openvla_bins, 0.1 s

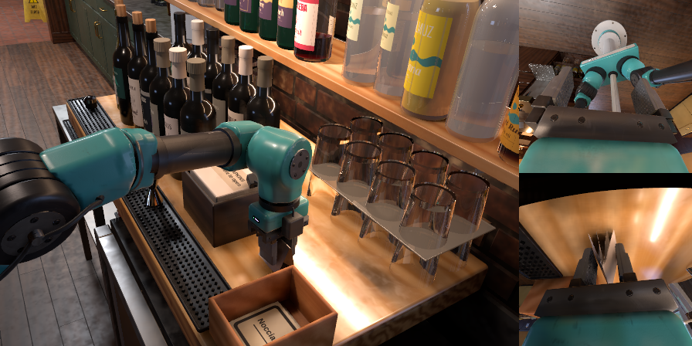R 33 139 820, -1 88 48, 80 -28 53, 32. L -530 -133 677, -4 85 52, 47 48 -74, 94. Camera 577, 4 -85 -52

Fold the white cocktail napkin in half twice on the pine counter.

127 124 126 128 128 128 100 128 128 128 128 128 128 255
